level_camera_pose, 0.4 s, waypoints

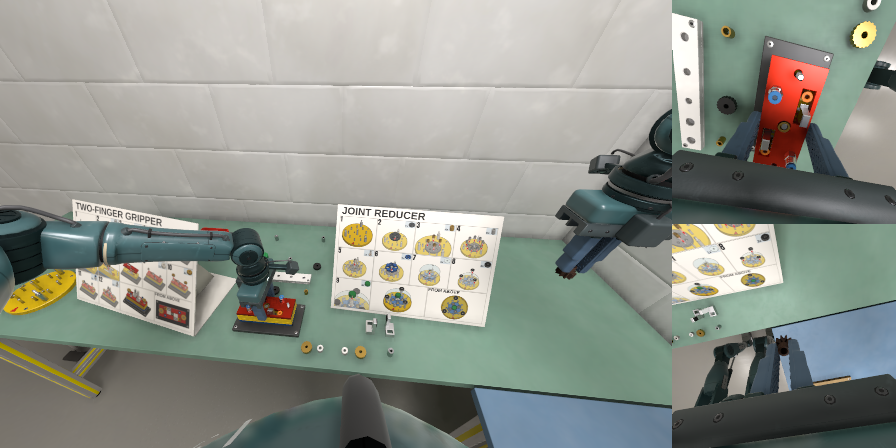R 380 270 243, 1 100 -1, 100 -1 -9, 13. L -183 527 331, 0 100 0, -9 0 -100, 55. Base. Head 5 38. Camera 597, 0 62 79, 100 0 0
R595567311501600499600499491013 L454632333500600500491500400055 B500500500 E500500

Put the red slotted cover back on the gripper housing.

R595567311501600499600499491000 L454632333500600500491500400071
